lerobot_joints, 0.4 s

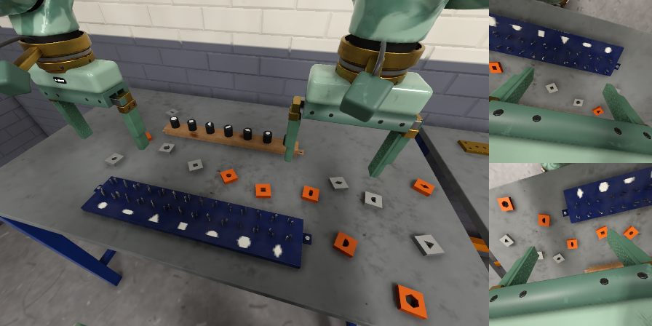R joints 132 21 -95 105 -94 108 -133, 411 -47 246, 0 0 -100, 0 100 0, 110. L joints 160 66 -128 121 156 -116 87, 387 319 234, 0 0 -100, 0 100 0, 110. Torso joints 269. Base. Head 15 45. Camera 175 22 447, 68 18 -71, 26 -97 0
{"right_j1.pos": 132.4, "right_j2.pos": 21.4, "right_j3.pos": -95.4, "right_j4.pos": 104.7, "right_j5.pos": -94.2, "right_j6.pos": 108.1, "right_j7.pos": -133.0, "right_grip.pos": 100, "left_j1.pos": 159.5, "left_j2.pos": 65.7, "left_j3.pos": -127.6, "left_j4.pos": 121.0, "left_j5.pos": 156.2, "left_j6.pos": -116.1, "left_j7.pos": 87.5, "left_grip.pos": 100, "t1.pos": 269.5, "forward.pos": 0.0, "left.pos": 0.0, "turn_left.pos": 0.0, "pan.pos": 14.9, "tilt.pos": 44.8}

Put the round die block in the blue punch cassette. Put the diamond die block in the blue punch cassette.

{"right_j1.pos": 132.5, "right_j2.pos": 21.6, "right_j3.pos": -95.3, "right_j4.pos": 105.0, "right_j5.pos": -94.2, "right_j6.pos": 108.1, "right_j7.pos": -132.8, "right_grip.pos": 100, "left_j1.pos": 159.8, "left_j2.pos": 65.8, "left_j3.pos": -127.6, "left_j4.pos": 121.3, "left_j5.pos": 156.4, "left_j6.pos": -116.2, "left_j7.pos": 87.7, "left_grip.pos": 100, "t1.pos": 269.5, "forward.pos": 42.4, "left.pos": 19.9, "turn_left.pos": 0.3, "pan.pos": 14.9, "tilt.pos": 44.8}
